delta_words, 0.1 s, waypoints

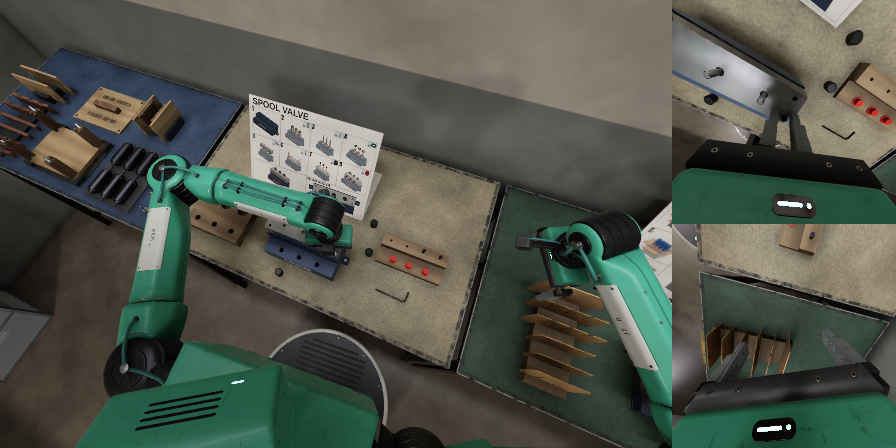R 400 710 182, 0 100 0, -1 0 100, 110. L -64 805 274, 0 100 0, 100 0 -8, 18. Base. Camera 942, -6 92 39, 100 7 0

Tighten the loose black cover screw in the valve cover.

R right 0 ccw 1 L down 1 ccw 1 close 18 B500500500
